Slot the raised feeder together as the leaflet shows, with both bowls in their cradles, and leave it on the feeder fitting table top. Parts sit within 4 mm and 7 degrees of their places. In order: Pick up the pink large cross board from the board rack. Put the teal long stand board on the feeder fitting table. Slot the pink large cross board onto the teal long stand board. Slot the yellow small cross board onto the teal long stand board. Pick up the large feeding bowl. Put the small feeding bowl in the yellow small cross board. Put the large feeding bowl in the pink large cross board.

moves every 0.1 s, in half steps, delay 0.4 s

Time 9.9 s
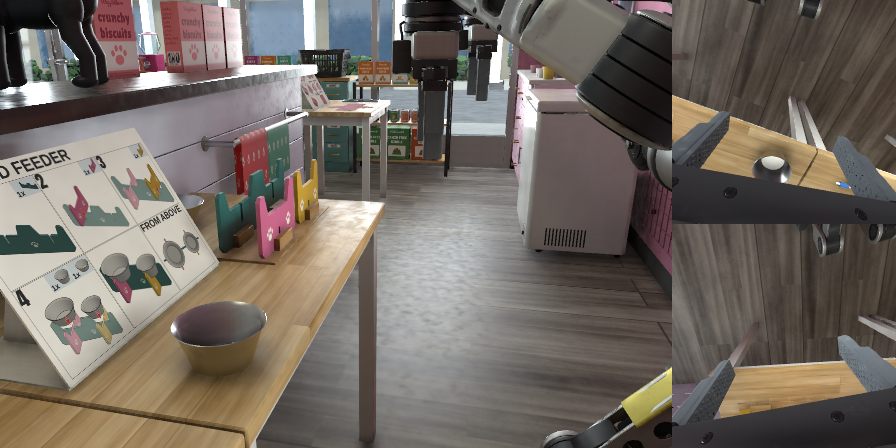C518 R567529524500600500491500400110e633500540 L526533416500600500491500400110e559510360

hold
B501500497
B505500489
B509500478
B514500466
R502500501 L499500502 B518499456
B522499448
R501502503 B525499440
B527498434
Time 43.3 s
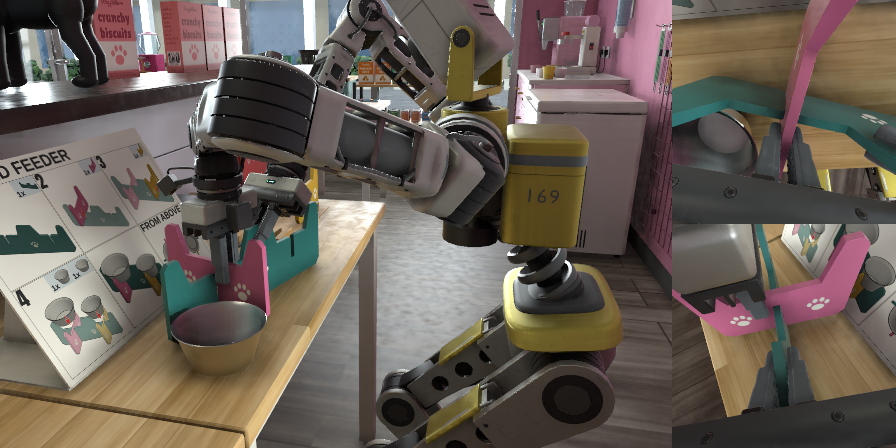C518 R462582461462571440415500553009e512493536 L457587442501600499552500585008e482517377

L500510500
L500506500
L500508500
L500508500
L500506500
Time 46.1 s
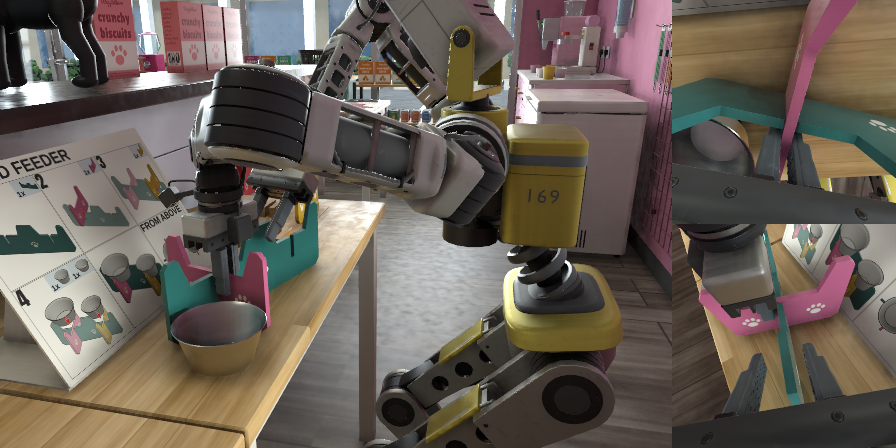C518 R466576466462571440415499553040e518488542 L457591442501600499552500585008e481519377

R506468582516492490500
R508472587518492489500
R509476590521492488500e534518551
R513480592523490489500e523532555
R514484594525490489500e519542555
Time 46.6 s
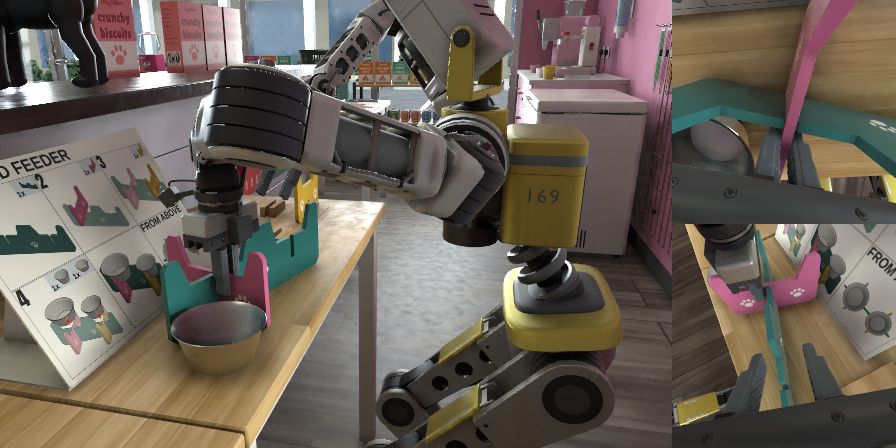C518 R470564485466575443414499551040e532487561 L457591442501600499552500585008e481519377

R512488594526490488500e512546550
R510492593523492489500
R508498592520494490500e510530531
R509500590520492490500e508530530
R511504591522492490500
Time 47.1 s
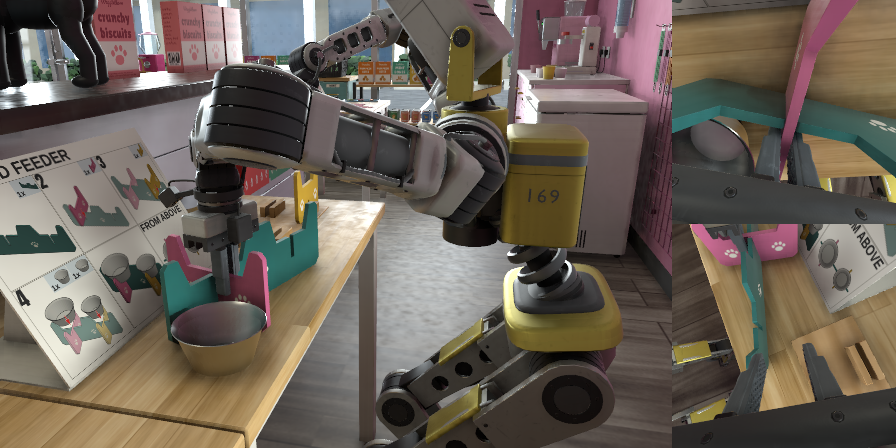C518 R473558510478588457410499543040e541494577 L457591442501600499552500585008e481519377

R512506594523492493500e513522519
R510506597523492493500
R509510599524490491500e509524518
R511514595523490493500e508532521
R510516593520492494500
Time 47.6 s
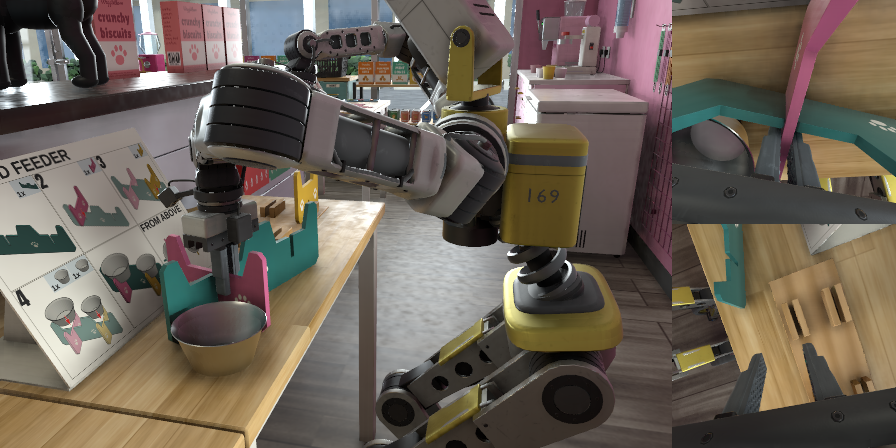C518 R476557535490596474407500536040e544502586 L457591442501600499552500585008e481518377

R507514589516494494500
R507516580513496495500
R507524571508496497500
R506538554504498500500
R507548538e512534517
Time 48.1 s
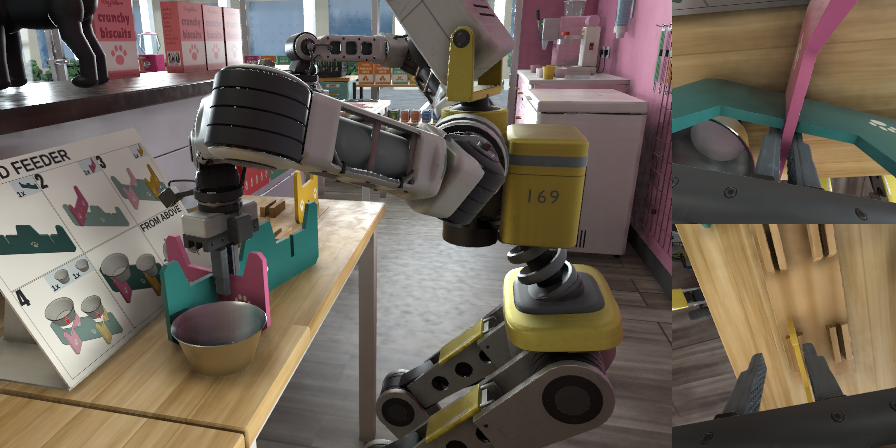C518 R479560562497600494404499527040e548510591 L457591442501600499552500585008e481519377

R506542525
R503532517
R501516507
hold
R500500500
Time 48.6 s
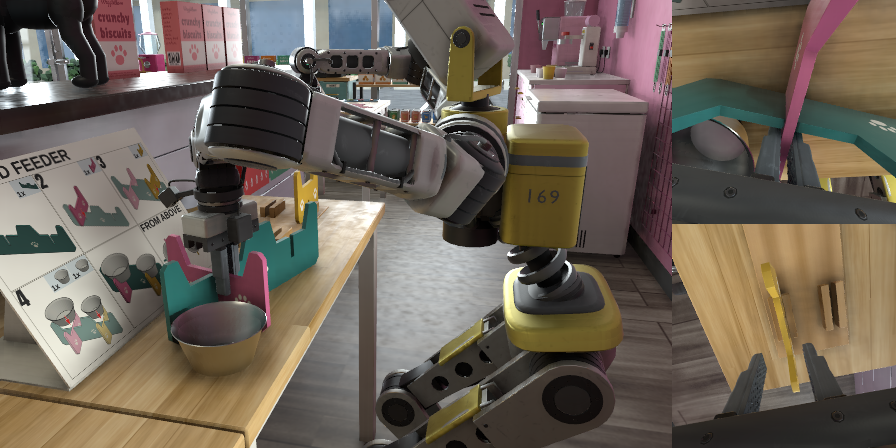C518 R481568579499600500403499525040e552517595 L457591442501600499552500585008e481519377

hold
R500502500
R500510500
R498520499
R498530499
R498540499e495520506
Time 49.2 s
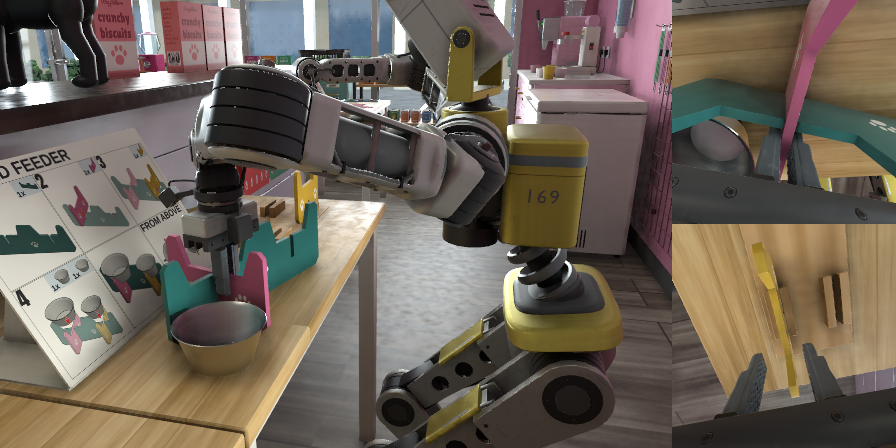C518 R482573581499600500403499525040e553520597 L457591442501600499552500585008e481519377

R500544500499500497500
R502542501
R500538500
R498534499
R497528501
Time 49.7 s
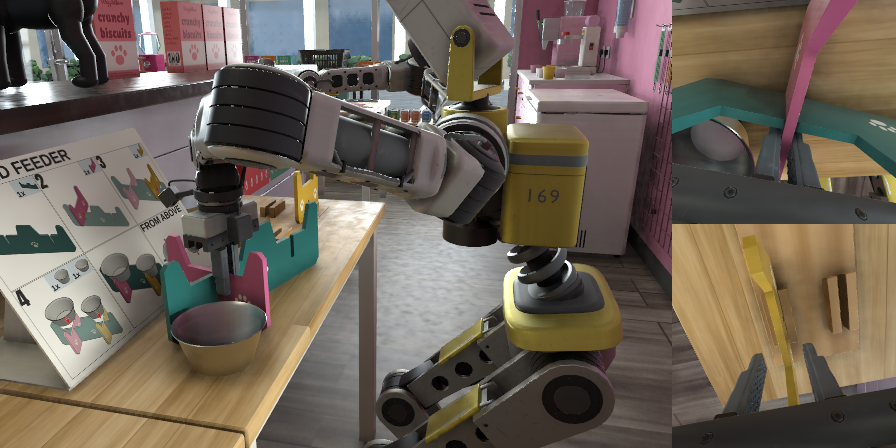C518 R481580581500600500403500525040e552522597 L457591442501600499552500585008e481518377

R497520501
hold
hold
R500500500500500500460
hold
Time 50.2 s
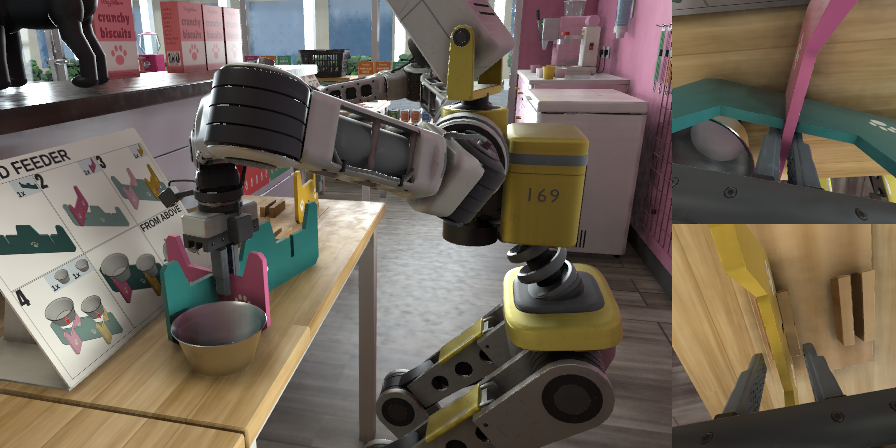C518 R481590581500600500403501525040e551526598 L457591442501600499552500585008e481518377

hold
hold
R500500500
hold
hold
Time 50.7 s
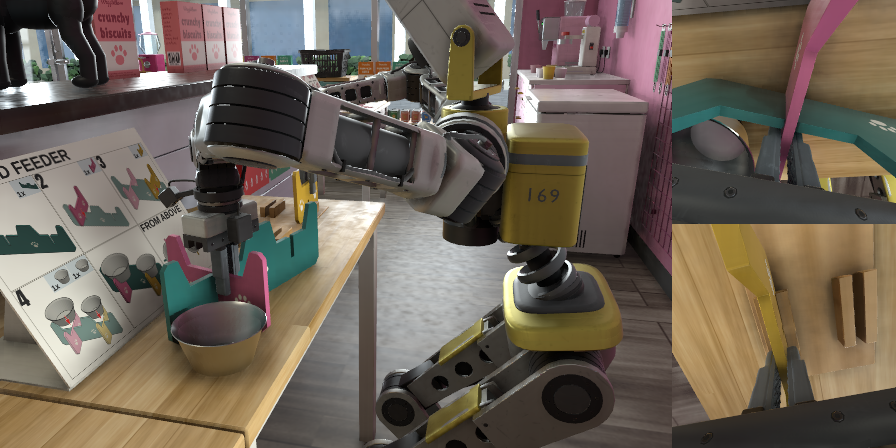C518 R481590581501600500403501525009e550526598 L457591442501600499552500585008e481518377

R500494500
R500486500
R498476499
R500468500
R500462500
R498458499
R498446495
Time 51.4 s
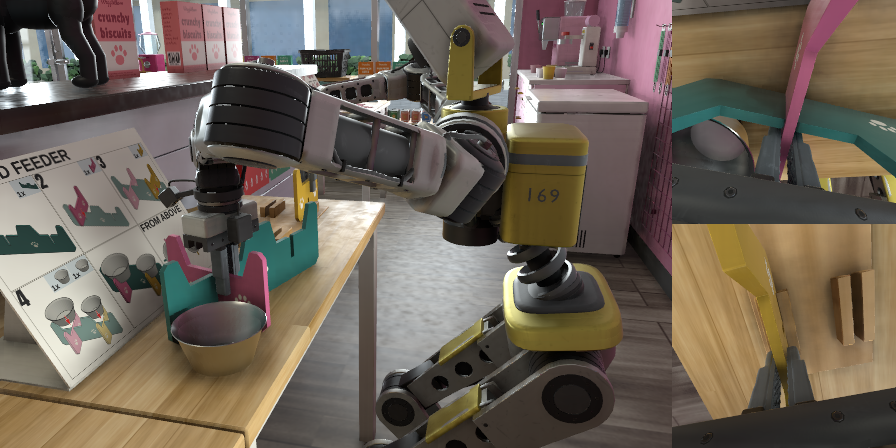C518 R481589581501600500403501525009e551526598 L457591442501600499552500585008e481518377

R496438485500496500500
R494438466500490500500
R490442445500484500500
R489448429499480502500
R490456421500476500500
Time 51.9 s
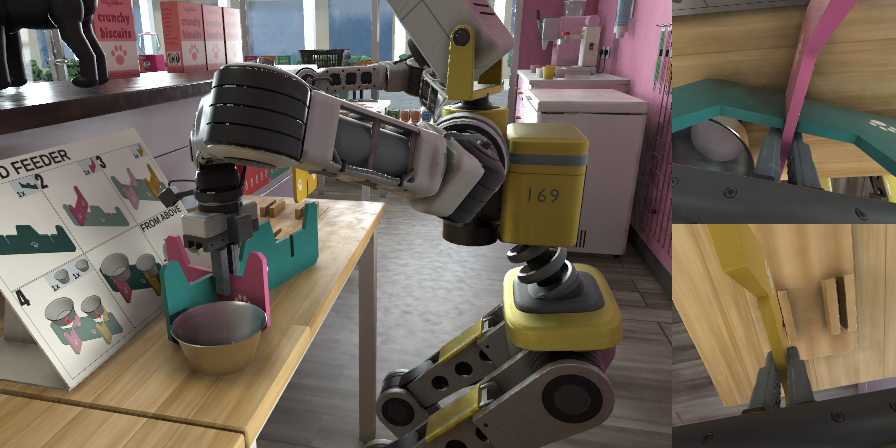C518 R481576580500600500403500525009e551523597 L457591442501600499552501585008e481518377

R490464421500476500500e468466474
R491470425500476500500
R493478430500476500500
R495484434499474502500
R498488437497472501500
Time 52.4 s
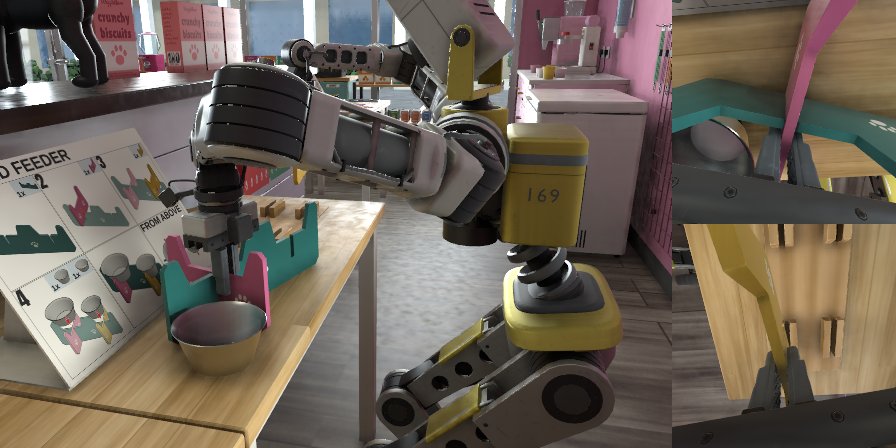C518 R478562563500600500400500506009e545516593 L457591442501600499552501585008e481518377

R499488440498470499500
R499488440500468500500e475480473
R500488438500468500500
R499488440500468500500
R499488440500468500500
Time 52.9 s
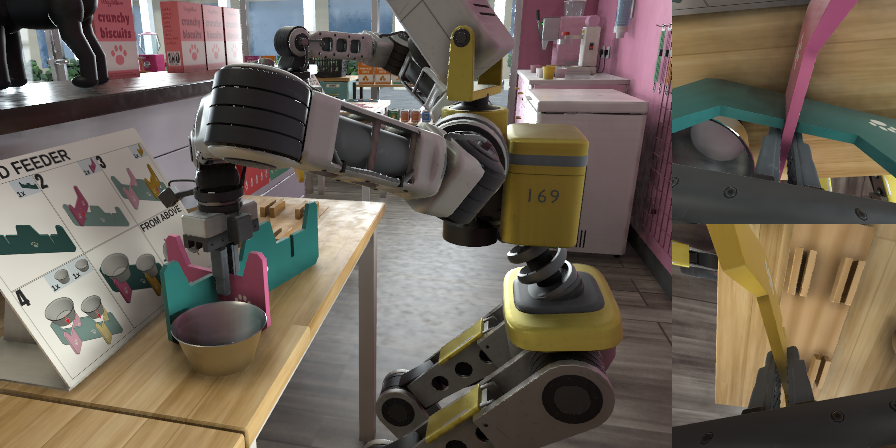C518 R477556544499600500402499481009e536509586 L457591442501600499552500585008e481518377

R501490441500468500500
R504494440500468500500
R500496438498468499500
R497498435498468499500e469488462
R493502429500470500500
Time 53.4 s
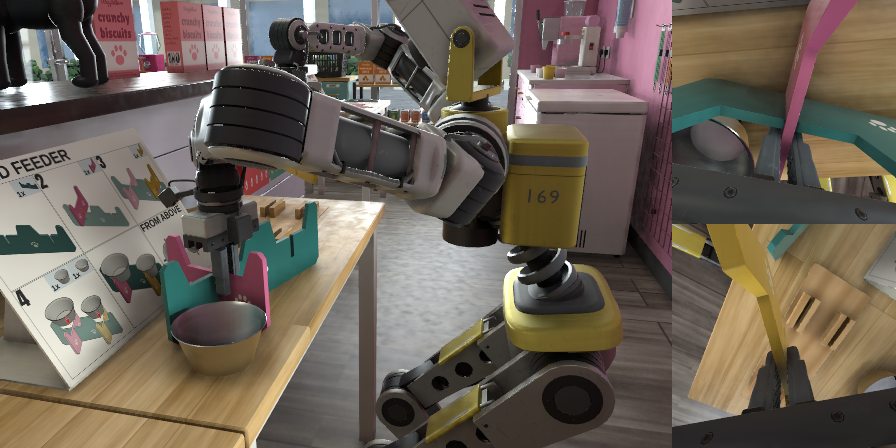C518 R477553527499600501412500452009e528505579 L457591442501600499552501585008e481519377

R490502422500468500500
R487506419500468500500
R487512419499470502500
R486522430499480502500e465504446
R486532445498490499500
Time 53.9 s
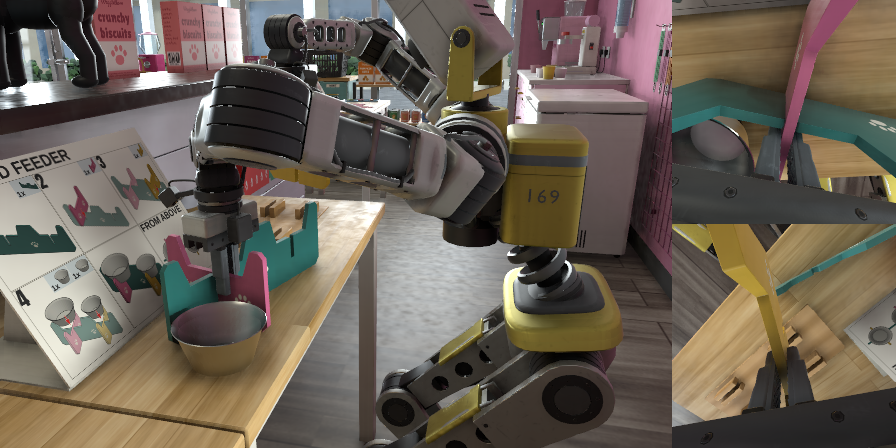C518 R476553508500600500431500427009e520502568 L457591442501600499552501585008e481518377

R487542465498496499500
R491546482
R496540494
R501532498
R502524501
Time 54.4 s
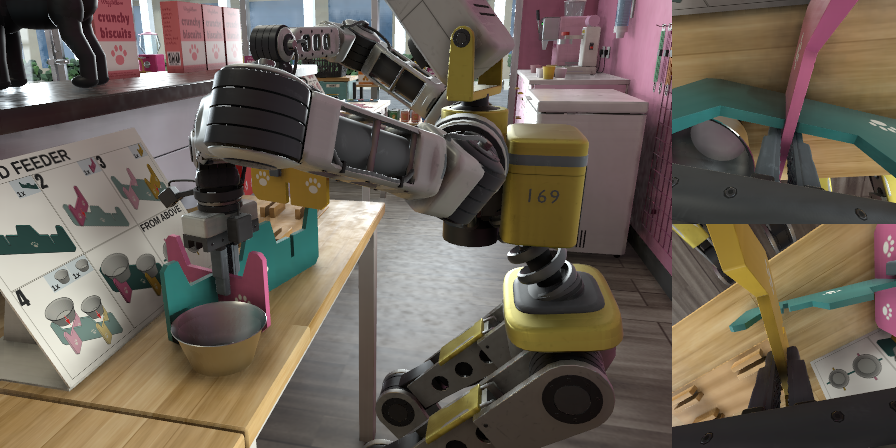C518 R472559490500600500447500415009e509504553 L457591442501600499552500585008e481518377

R501516503
hold
R500502500
hold
hold
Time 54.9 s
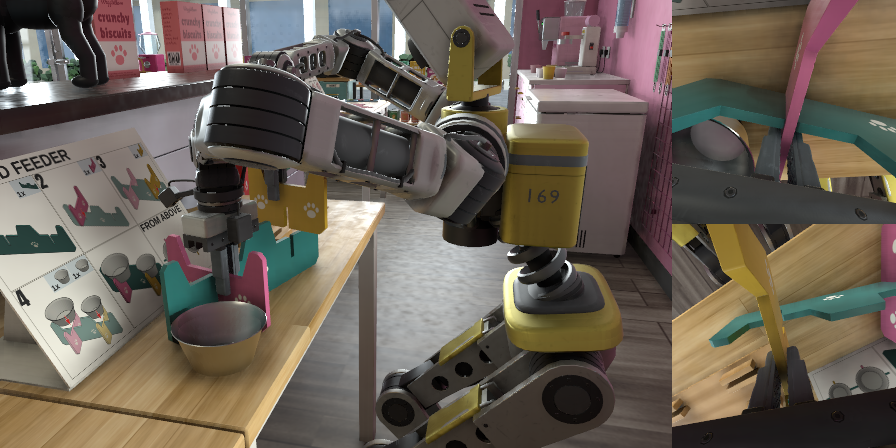C518 R472568488500600500447500415009e505508552 L457591442501600499552500585008e481518377

R502504501
R503508499
R503508499
R501508498
Re502496496
hold
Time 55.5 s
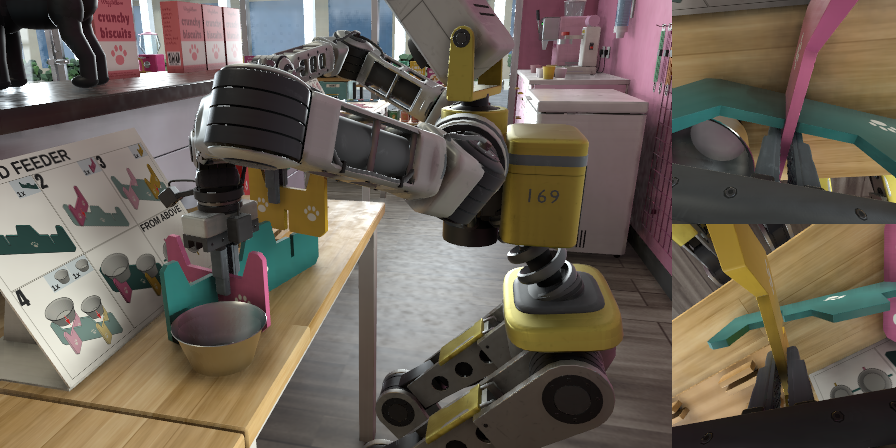C518 R472570488500600500447500415009e505509552 L457591442501600499552500585008e481518377

hold
hold
R503502499499498497500
R503504499
R502506501
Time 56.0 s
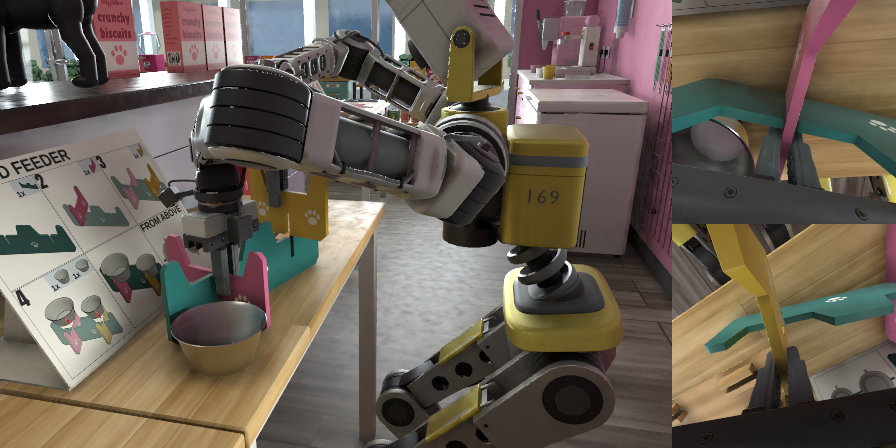C518 R472571488500600500447500415009e505509552 L457591442501600499552500585008e481519377

R502510501
R500514500
R500516500
R500518500
R500520500
R502520501
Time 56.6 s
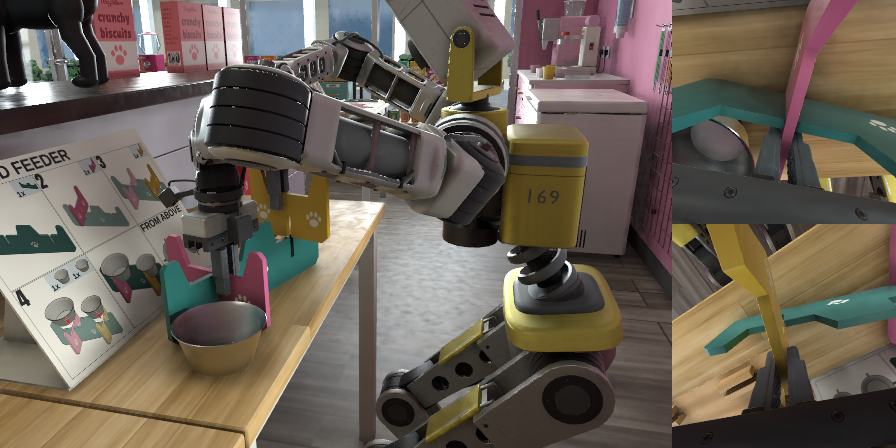C518 R473573488501600499448500415009e505509552 L457591442501600499552500585008e481519377

R502520501
R500516500
R499512502
hold
R500502500
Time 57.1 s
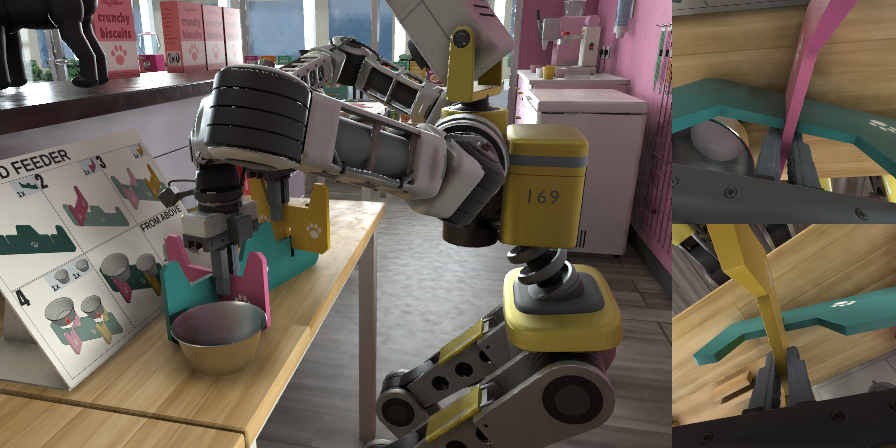C518 R473578488501600499448500415009e504512552 L457591442501600499552500585008e481519377

hold
hold
R500502500
R500504500
R500506500500502500500
